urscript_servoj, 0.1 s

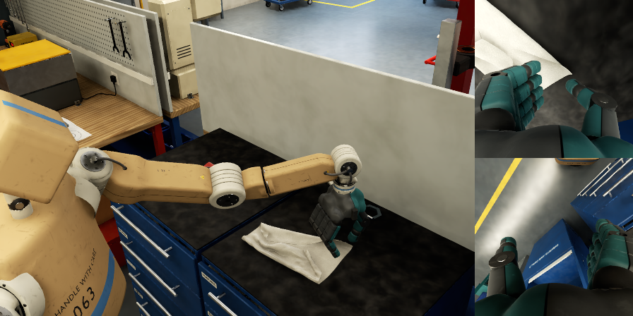R joints 56 16 63 19 -117 -80, 661 -242 102, 0 0 -100, 0 100 0, 156, tips 0 -96 181, 43 93 184, 14 93 184, -14 93 184, -43 93 184. L joints 59 30 40 -156 102 13, 683 404 62, -1 -1 -100, 94 33 -1, 49, tips 0 39 180, 43 -36 184, 14 -36 184, -14 -36 184, -43 -36 184. Torso joints 668. Camera 522 -673 1001, -10 85 -52, 99 7 -7
servoj([0.9841, 0.2834, 1.0950, 0.3256, -2.0446, -1.4018]) # right
rq_move(0) # right
set_thumb([0.000, -0.096, 0.181]) # right
set_index([0.043, 0.093, 0.184]) # right
set_middle([0.014, 0.093, 0.184]) # right
set_ring([-0.014, 0.093, 0.184]) # right
set_little([-0.043, 0.093, 0.184]) # right
servoj([1.0371, 0.5166, 0.6937, -2.7230, 1.7810, 0.2282]) # left
rq_move(175) # left
set_thumb([0.000, 0.039, 0.180]) # left
set_index([0.043, -0.036, 0.184]) # left
set_middle([0.014, -0.036, 0.184]) # left
set_ring([-0.014, -0.036, 0.184]) # left
set_little([-0.043, -0.036, 0.184]) # left
set_torso([0.668])

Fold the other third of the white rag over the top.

servoj([1.0426, 0.5214, 0.6700, -2.7264, 1.7602, 0.3443]) # left
rq_move(182) # left
set_thumb([0.000, 0.037, 0.180]) # left
set_index([0.043, -0.034, 0.184]) # left
set_middle([0.014, -0.034, 0.184]) # left
set_ring([-0.014, -0.034, 0.184]) # left
set_little([-0.043, -0.034, 0.184]) # left
